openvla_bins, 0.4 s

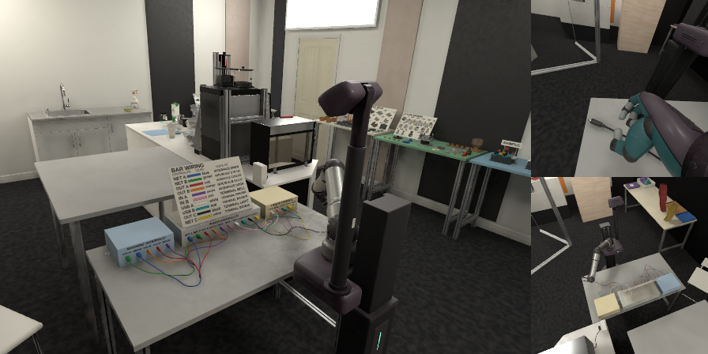R 421 257 1832, 40 81 44, 30 34 -89, 8, tips 17 31 107, 18 63 108, 7 43 74, -10 40 66, -21 39 60. Base. Camera 901, 4 -94 -34

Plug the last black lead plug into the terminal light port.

136 136 131 128 137 130 21 128 128 128 128 128 128 128 128 128 128 128 128 128 128 128 128 128 128
